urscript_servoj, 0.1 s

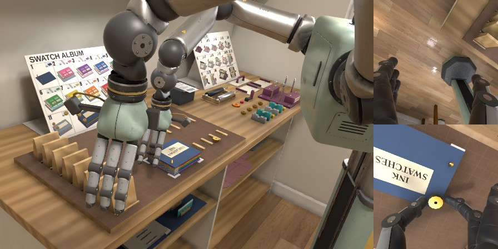R joints 102 11 -121 93 -61 11 83, 521 -42 69, -1 0 -100, 2 100 0, 30, tips 0 -25 145, 23 97 134, 0 23 147, -23 98 133. L joints -25 141 12 107 -54 36 -133, 494 404 269, 0 0 -100, 0 -100 0, 126, tips 0 76 145, 23 -74 147, 0 -74 147, -23 -74 147. Torso joints 734. Base. Camera 355 875 610, 8 -90 -43, -98 -16 14
servoj([1.7865, 0.1924, -2.1056, 1.6218, -1.0698, 0.1901, 1.4436]) # right
rq_move(195) # right
set_thumb([0.000, -0.025, 0.145]) # right
set_index([0.023, 0.097, 0.134]) # right
set_middle([0.000, 0.023, 0.147]) # right
set_ring([-0.023, 0.098, 0.133]) # right
servoj([-0.4342, 2.4537, 0.2177, 1.8705, -0.9348, 0.6241, -2.3274]) # left
rq_move(0) # left
set_thumb([0.000, 0.076, 0.145]) # left
set_index([0.023, -0.074, 0.147]) # left
set_middle([0.000, -0.074, 0.147]) # left
set_ring([-0.023, -0.074, 0.147]) # left
set_torso([0.734])
set_base([0.000, 0.000, 0.0000])

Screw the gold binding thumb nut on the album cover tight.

servoj([1.8462, 0.1551, -2.1950, 1.6354, -0.9812, 0.2379, 1.0084]) # right
rq_move(194) # right
set_index([0.023, 0.101, 0.130]) # right
set_ring([-0.023, 0.102, 0.130]) # right
set_base([0.000, 0.000, -0.0001])
